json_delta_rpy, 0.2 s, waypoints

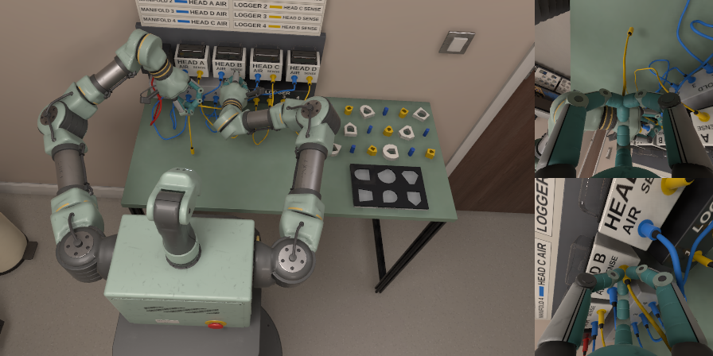R 715 -55 1049, 98 -1 -20, -20 10 -97, 4, tips 0 -7 145, 10 6 146, -11 5 145. L 544 61 1090, 0 -42 -91, 50 78 -36, 0, tips 0 7 134, 7 -4 134, -7 -5 134. Base. Camera -284 -134 2035, 53 -3 -85, 2 -100 5

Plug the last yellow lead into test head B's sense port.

{"right": {"position": {"x": -0.2, "y": -0.3, "z": -0.5}, "rotation": {"roll": 0.0, "pitch": -0.1, "yaw": 0.1}, "grip": 0.14, "thumb": {"thumb_x": 0.0, "thumb_y": 20.1, "thumb_z": -13.3}, "index": {"index_x": -27.7, "index_y": -15.8, "index_z": -21.6}, "middle": {"middle_x": 27.8, "middle_y": -15.0, "middle_z": -21.5}}, "left": {"position": {"x": 0.2, "y": 0.2, "z": 0.0}, "grip": 0.08, "thumb": {"thumb_x": 0.0, "thumb_y": -16.0, "thumb_z": -13.6}, "index": {"index_x": -20.9, "index_y": 12.0, "index_z": -20.1}, "middle": {"middle_x": 20.0, "middle_y": 12.9, "middle_z": -20.1}}}
